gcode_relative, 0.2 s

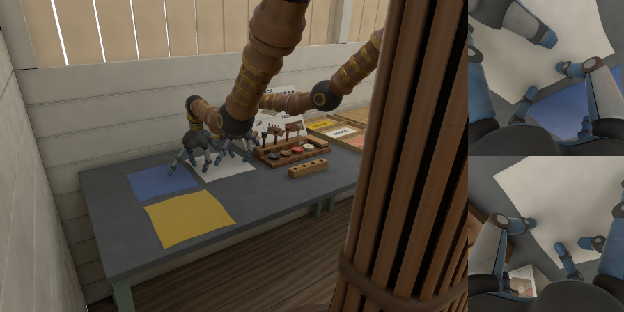R 755 -44 19, 0 0 -100, 96 27 0, 56, tips 0 -38 179, 146 0 158, 0 38 179, -146 0 157. L 764 159 19, 0 0 -100, -99 -16 0, 55, tips 0 38 179, 145 0 159, 0 -37 179, -146 0 157. Base. Camera -375 646 640, 78 -46 -42, -51 -86 -1

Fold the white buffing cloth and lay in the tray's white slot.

T1 G91 G1 X0.9 Y-0.3 Z0.0 A0.0 B0.0 C0.0 S55.2
T1 M100 (thumb) 0.0 1.1 -0.1
T2 G91 G1 X-0.3 Y-0.2 Z-0.3 A0.0 B0.0 C0.0 S56.4
T2 M100 (middle) -1.0 -0.5 -0.3
